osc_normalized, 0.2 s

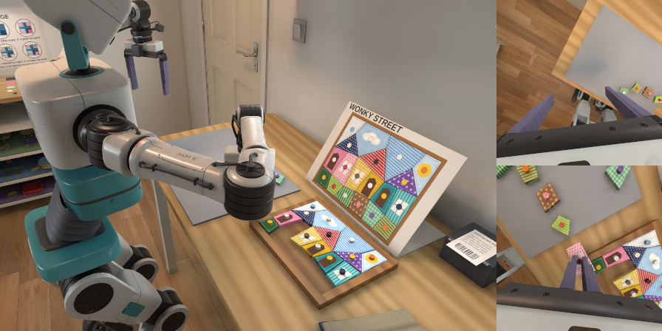R 372 -275 856, 0 0 -100, 71 -70 0, 13. L 332 280 1045, 0 0 -100, 50 -87 0, 128. Base. Camera -94 -908 1451, 50 69 -52, 81 -59 0

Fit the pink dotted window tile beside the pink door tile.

[0.047, -0.074, 0.002, -0.003, -0.007, -0.223, 0.99, 0.000, 0.000, 0.000, 0.000, 0.000, 0.000, -1.00, 0.000, 0.000, 0.000]
